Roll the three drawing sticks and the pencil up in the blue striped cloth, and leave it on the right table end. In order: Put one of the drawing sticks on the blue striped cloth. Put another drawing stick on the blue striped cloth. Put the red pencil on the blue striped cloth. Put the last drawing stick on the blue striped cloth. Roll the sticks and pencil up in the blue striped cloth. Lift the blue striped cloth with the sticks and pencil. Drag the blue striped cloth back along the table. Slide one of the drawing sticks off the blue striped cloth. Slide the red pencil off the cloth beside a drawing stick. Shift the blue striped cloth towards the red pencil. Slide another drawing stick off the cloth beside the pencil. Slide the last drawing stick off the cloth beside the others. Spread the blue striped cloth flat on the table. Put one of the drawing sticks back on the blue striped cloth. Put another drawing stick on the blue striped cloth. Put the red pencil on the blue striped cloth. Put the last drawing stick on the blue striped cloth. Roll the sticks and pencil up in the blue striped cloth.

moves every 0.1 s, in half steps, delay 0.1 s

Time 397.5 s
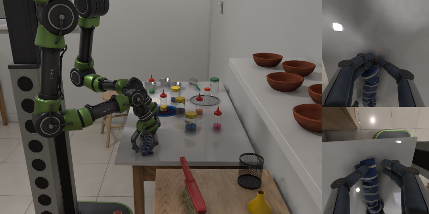C522 R478671569481598500402481499031t500475645i512523647m488523647e395619529 L484672613500600500600500501009t500514645i512487647m488488647e398617665

hold
hold
hold
hold
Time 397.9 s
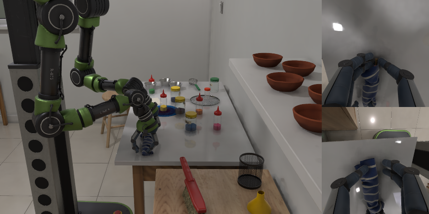C522 R478671569481598500402481499031t500475645i512523647m488523647e395619529 L484672613500600500600500501009t500514645i512487647m488488647e398617665

hold
hold
hold
hold
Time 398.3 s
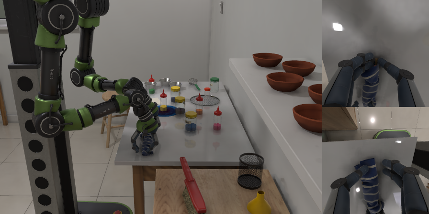C522 R478671569481598500402481499031t500475645i512523647m488523647e395619529 L484672613500600500600500501009t500514645i512487647m488488647e398617665

hold
hold
hold
hold
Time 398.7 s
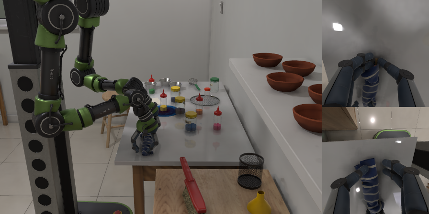C522 R478671569481598500402481499031t500475645i512523647m488523647e395619529 L484672613500600500600500501009t500514645i512487647m488488647e398617665

hold
hold
hold
hold
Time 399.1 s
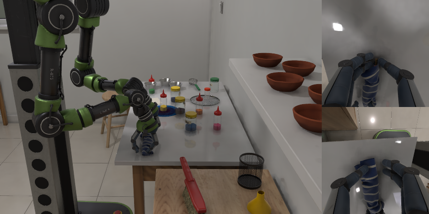C522 R478671569481598500402481499031t500475645i512523647m488523647e395619529 L484672613500600500600500501009t500514645i512487647m488488647e398617665

hold
hold
hold
hold
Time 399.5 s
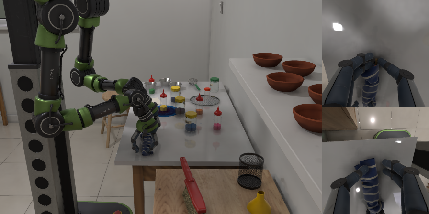C522 R478671569481598500402481499031t500475645i512523647m488523647e395619529 L484672613500600500600500501009t500514645i512487647m488488647e398617665

hold
hold
hold
hold
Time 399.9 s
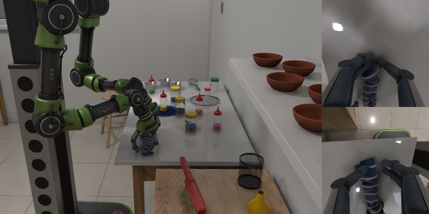C522 R478671569481598500402481499031t500475645i512523647m488523647e395619529 L484672613500600500600500501009t500514645i512487647m488488647e398617665

hold
hold
hold
hold
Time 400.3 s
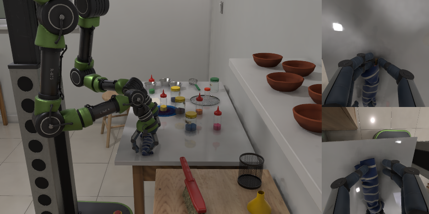C522 R478671569481598500402481499031t500475645i512523647m488523647e395619529 L484672613500600500600500501009t500514645i512487647m488488647e398617665

hold
hold
hold
hold
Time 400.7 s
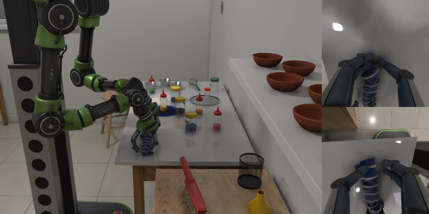C522 R478671569481598500402481499031t500475645i512523647m488523647e395619529 L484672613500600500600500501009t500514645i512487647m488488647e398617665

hold
hold
hold
hold
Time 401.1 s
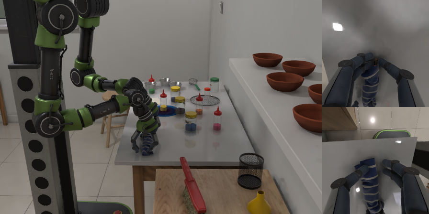C522 R478671569481598500402481499031t500475645i512523647m488523647e395619529 L484672613500600500600500501009t500514645i512487647m488488647e398617665

hold
hold
hold
hold
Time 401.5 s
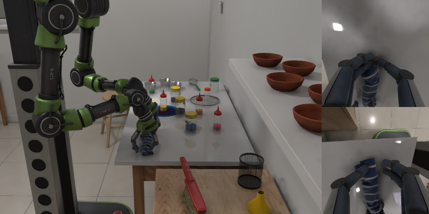C522 R478671569481598500402481499031t500475645i512523647m488523647e395619529 L484672613500600500600500501009t500514645i512487647m488488647e398617665

hold
hold
hold
hold
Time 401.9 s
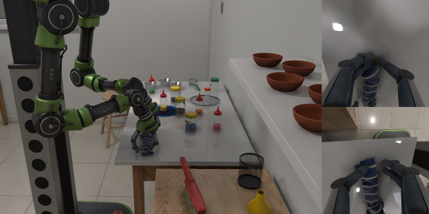C522 R478671569481598500402481499031t500475645i512523647m488523647e395619529 L484672613500600500600500501009t500514645i512487647m488488647e398617665

hold
hold
hold
hold
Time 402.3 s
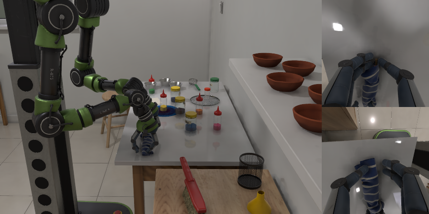C522 R478671569481598500402481499031t500475645i512523647m488523647e395619529 L484672613500600500600500501009t500514645i512487647m488488647e398617665

hold
hold
hold
hold
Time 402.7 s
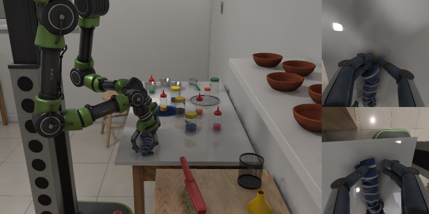C522 R478671569481598500402481499031t500475645i512523647m488523647e395619529 L484672613500600500600500501009t500514645i512487647m488488647e398617665

L500500497
L501500494
L502502490
L501500489
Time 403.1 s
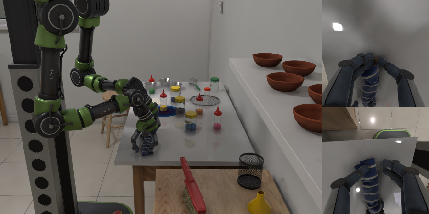C522 R478671569481598500402481499031t500475645i512523647m488523647e395619529 L484672612500600500600500500009t500514645i512487647m488488647e398617665

L501500489
L500500490
hold
L499500496
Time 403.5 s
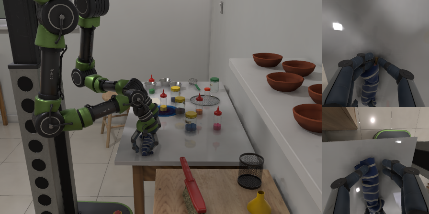C522 R478671569481598500402481499031t500475645i512523647m488523647e395619529 L484673610500600501600500501009t500514645i512487647m488488647e400618665

hold
hold
hold
hold
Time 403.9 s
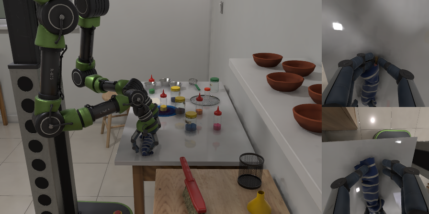C522 R478671569481598500402481499031t500475645i512523647m488523647e395619529 L484673610500600500600500501009t500514645i512487647m488488647e400618665

hold
hold
hold
hold
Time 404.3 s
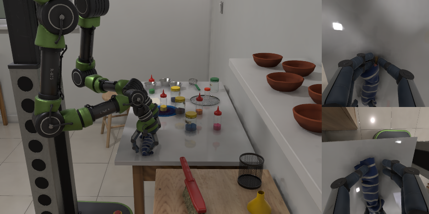C522 R478671569481598500402481499031t500475645i512523647m488523647e395619529 L484673610500600500600500501009t500514645i512487647m488488647e400618665

hold
hold
hold
hold
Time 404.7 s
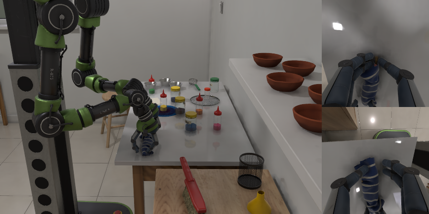C522 R478671569481598500402481499031t500475645i512523647m488523647e395619529 L484673610500600500600500501009t500514645i512487647m488488647e400618665

hold
hold
hold
hold
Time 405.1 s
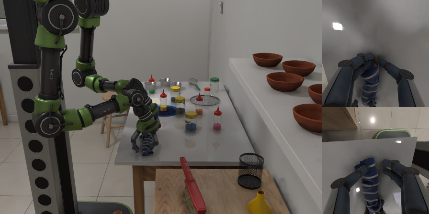C522 R478671569481598500402481499031t500475645i512523647m488523647e395619529 L484673610500600500600500501009t500514645i512487647m488488647e400618665

hold
hold
hold
hold
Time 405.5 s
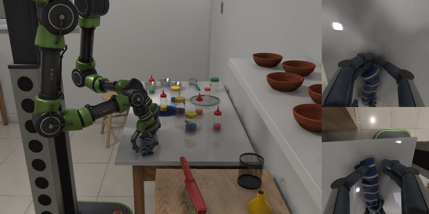C522 R478671569481598500402481499031t500475645i512523647m488523647e395619529 L484673610500600500600500501009t500514645i512487647m488488647e400618665

hold
hold
hold
hold
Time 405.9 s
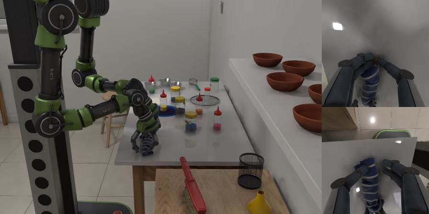C522 R478671569481598500402481499031t500475645i512523647m488523647e395619529 L484673610500600500600500501009t500514645i512487647m488488647e400618665

hold
hold
hold
hold
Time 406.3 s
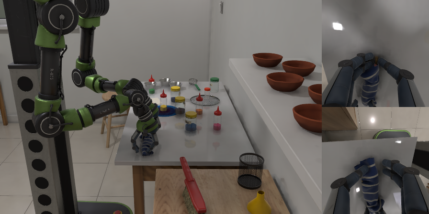C522 R478671569481598500402481499031t500475645i512523647m488523647e395619529 L484673610500600500600500501009t500514645i512487647m488488647e400618665

hold
hold
hold
hold
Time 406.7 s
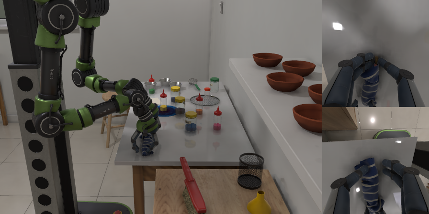C522 R478671569481598500402481499031t500475645i512523647m488523647e395619529 L484673610500600500600500501009t500514645i512487647m488488647e400618665

hold
hold
hold
hold
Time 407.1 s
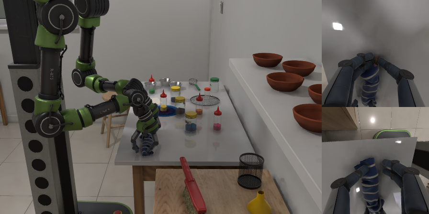C522 R478671569481598500402481499031t500475645i512523647m488523647e395619529 L484673610500600500600500501009t500514645i512487647m488488647e400618665

hold
hold
hold
hold
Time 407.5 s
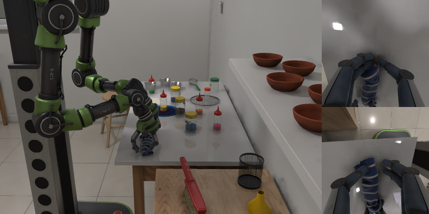C522 R478671569481598500402481499031t500475645i512523647m488523647e395619529 L484673610500600500600500501009t500514645i512487647m488488647e400618665

hold
hold
hold
hold
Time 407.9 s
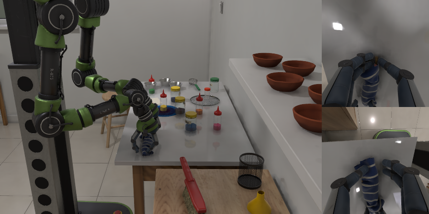C522 R478671569481598500402481499031t500475645i512523647m488523647e395619529 L484673610500600500600500501009t500514645i512487647m488488647e400618665

hold
hold
hold
hold
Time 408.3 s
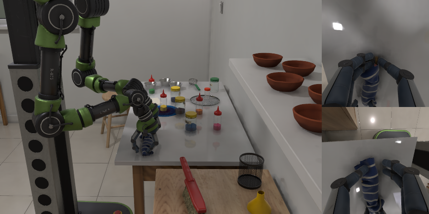C522 R478671569481598500402481499031t500475645i512523647m488523647e395619529 L484673610500600500600500501009t500514645i512487647m488488647e400618665

hold
hold
hold
hold
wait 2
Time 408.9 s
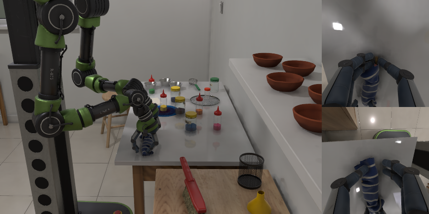C522 R478671569481598500402481499031t500475645i512523647m488523647e395619529 L484673610500600500600500501009t500514645i512487647m488488647e400618665

hold
hold
hold
hold
hold
